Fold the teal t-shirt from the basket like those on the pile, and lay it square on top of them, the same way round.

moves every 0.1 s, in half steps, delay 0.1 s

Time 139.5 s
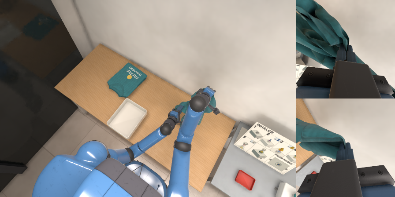C564 R588718364553562558542421545002e548753295 L560787369555531578489411543007e466806289

L500500500500500500540
L500500500500500500540
L500498500500500500540
L499498498500500500540
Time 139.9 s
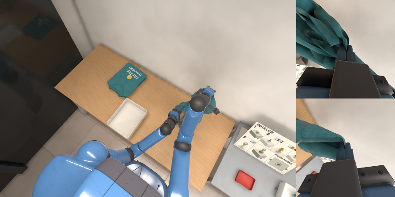C564 R588718364553562558542421545002e548753295 L560787369555531578489411543007e466806289

L499500498500500500540
L499500498500500500537
hold
R500498500501500502500 L500498500
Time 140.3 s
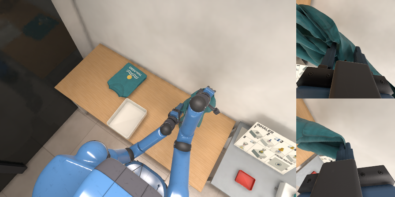C564 R588718364553562558542421545002e548753295 L560787369555531578489411543047e466806289

hold
hold
hold
hold
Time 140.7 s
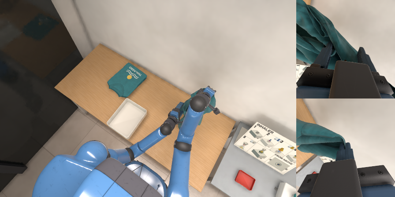C564 R588718364553562558542421545002e549753295 L560787369555531578489411544066e466806289

hold
hold
hold
hold
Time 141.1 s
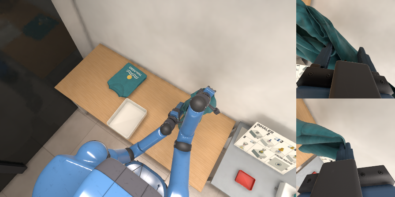C564 R588718364553562558542421545002e549753295 L560787369555531578489411543066e466806289

hold
hold
hold
hold
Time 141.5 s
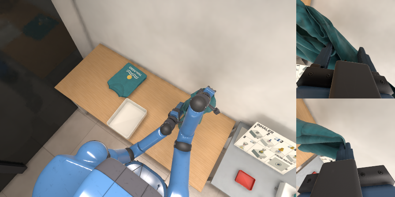C564 R588718364553562558542421545002e549753295 L560787369555531578489411543066e466806289

hold
hold
hold
hold
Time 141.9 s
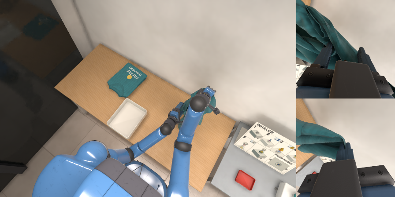C564 R588718364553562558542421545002e549753295 L560787369555531578489411543066e466806289

hold
hold
hold
hold
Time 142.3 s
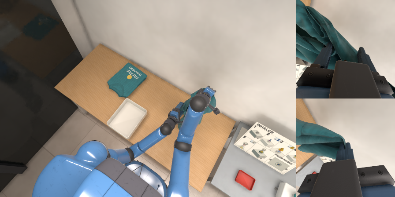C564 R588718364553562558542421545002e549753295 L560787369555531578489411543066e466806289

hold
hold
hold
hold
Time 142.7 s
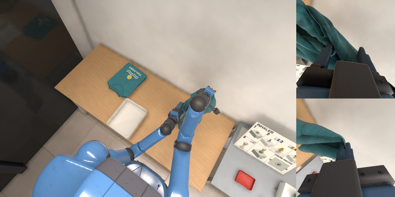C564 R588718364553562558542421545002e549753295 L560787369555531578489411543066e466806289

hold
hold
hold
hold
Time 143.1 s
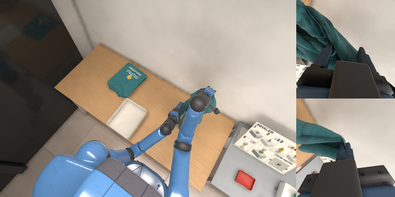C564 R588718364553562558542421545002e549753295 L560787369555531578489411543066e466806289

hold
hold
hold
hold
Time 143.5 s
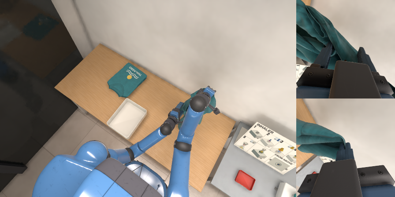C564 R588718364553562558542421545002e549753295 L560787369555531578489411543066e466806289

hold
hold
hold
hold
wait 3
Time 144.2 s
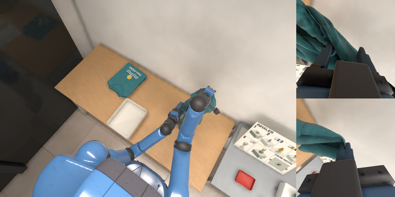C564 R588718364553562558542421545002e549753295 L560787369555531578489411543066e466806289

hold
hold
hold
hold
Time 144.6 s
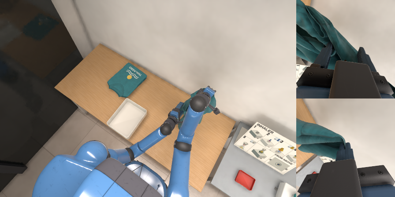C564 R588718364553562558542421545002e549753295 L560787369555531578489411543066e466806289

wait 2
L484496487505502504500
L469494473512504511500
L457490459519506516500
L449488450524508520500
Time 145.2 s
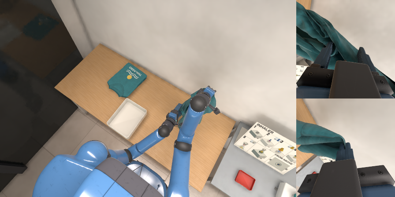C564 R589718365553562558542421545002e549753295 L556787366555529578495408538066e463807287

L454490454525508522500
L466494465524508525500
L480498478524506527500
L488500486519502528500
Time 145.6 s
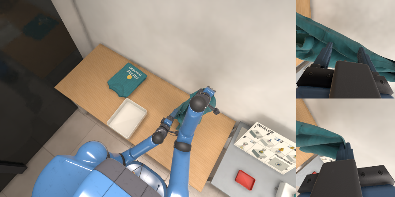C564 R588717364553562558542421545002e549753295 L547785356555524580514403520066e452810280

L494502487518502529500
L494502487520502530500
L490502490520502530500
L490502490519502528500
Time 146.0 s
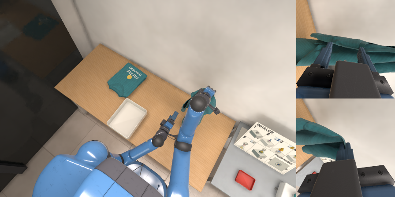C564 R589718365553562558542421545002e549753295 L545785354551523583535407505066e450810279

L492502488519502528500
L492504488519502531500
L495504489519502531500
L496504491519500528500
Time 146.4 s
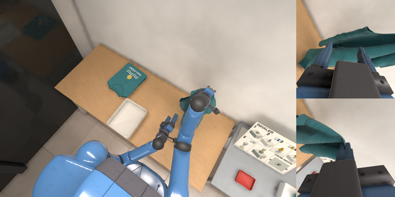C564 R588717364553562558542421545002e549753295 L543786352547522585556417491066e449810278

L498506489519500528500
L498508489519502531500
L498510489519502531500
L498510489519502528500
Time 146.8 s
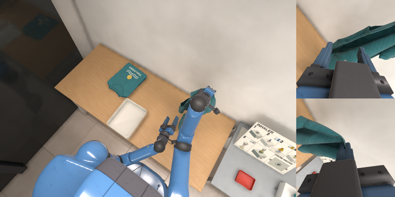C564 R588718364553562558542421545002e549753295 L543788350543519588572434479066e448810277

L500510490519502528500
L503512491520502530500
L504512492520502530500
L504514492519502531500
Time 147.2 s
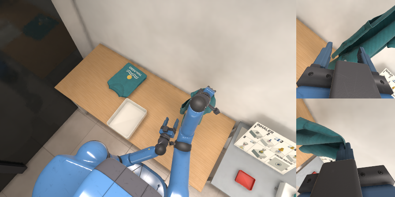C564 R588718364553562558542421545002e549753295 L543790348541515590584456469066e447810276

L506514491518502529500
L508516490519502528500
L508518490520502530500
L509520489519502528500
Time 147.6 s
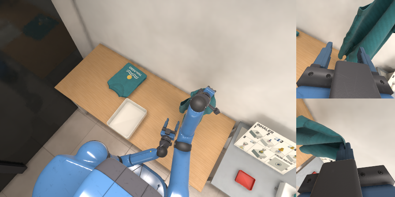C564 R588718364553562558542421545002e549753295 L545794346539510591591481463066e447810276

L509516492515502521500
L507512495511500516500
hold
L502502499
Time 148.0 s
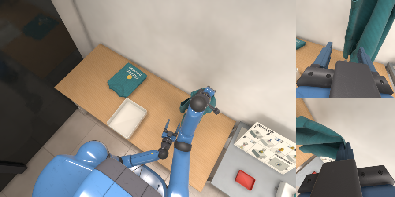C564 R588718364553562558542421545002e549753295 L546797344539506592592500461066e447810276

hold
hold
L499498498
hold
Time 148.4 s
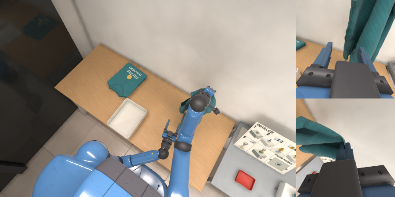C564 R588718364553562558542421545002e549753295 L547797344539507592592499461066e447810276

hold
hold
hold
hold
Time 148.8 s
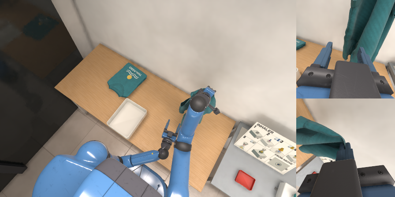C564 R588718364553562558542421545002e549753295 L546797344539507592592499461066e447810276

hold
hold
hold
hold
hold
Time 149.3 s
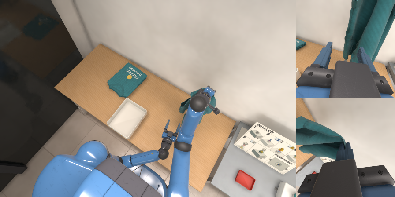C564 R588718364553562558542421545002e549753295 L546797344539507592592499461066e447810276

hold
hold
hold
hold
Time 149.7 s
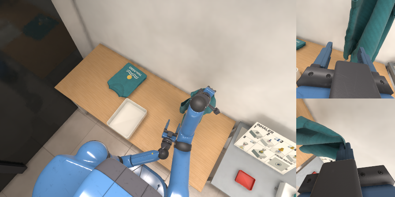C564 R588718364553562558542421545002e549753295 L546797344539507592592499461066e447810276

hold
hold
hold
L501500502501502502488
L504504512501506502500
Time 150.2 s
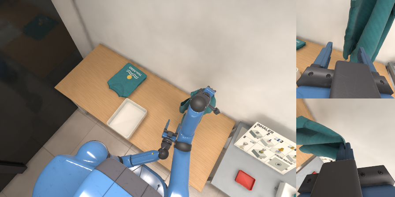C564 R588718364553562558542421545002e549753295 L547797344539506592592500461066e447810276

L505508525500512500500
L508514540502518499500
L512518550502522499500
L516518552502524499500
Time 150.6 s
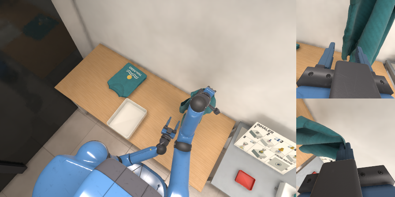C564 R588718364553562558542421545002e549753295 L548800351548506587588500452054e445810276

L520516550502526499500
L523512545502524499500
L527508540502520499500
L528504537502512499500
